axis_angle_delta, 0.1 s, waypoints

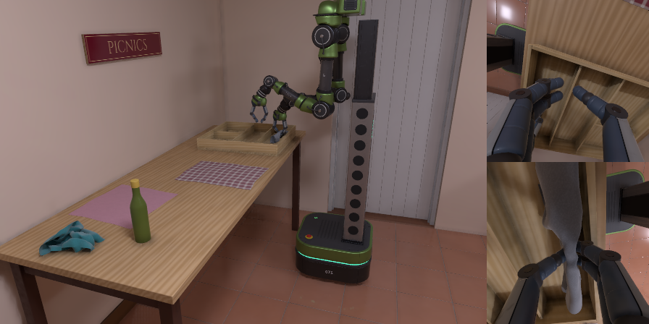R 388 -17 84, 0 0 -100, -100 10 0, 0, tips 0 -3 144, 12 9 146, -12 10 147. L 464 173 212, 0 0 -100, 98 21 0, 13, tips 0 16 145, 12 -15 146, -12 -14 146. Base. Camera -200 2220 726, 33 -88 -34, -94 -34 -3

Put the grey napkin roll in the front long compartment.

right position: 0.6 0.1 -0.6; rotation: 0.17 -0.12 0.98 0.4; thumb: 0.0 1.2 -0.6; index: 0.0 -1.1 -0.4; middle: 0.0 -1.2 -0.5
left position: 0.0 0.0 0.0; rotation: -0.01 0.00 -1.00 0.2; gripper: 1.4; thumb: 0.0 0.1 0.0; index: 0.0 -0.1 0.0; middle: 0.0 0.0 0.0
base: 0.0 0.0 0.0
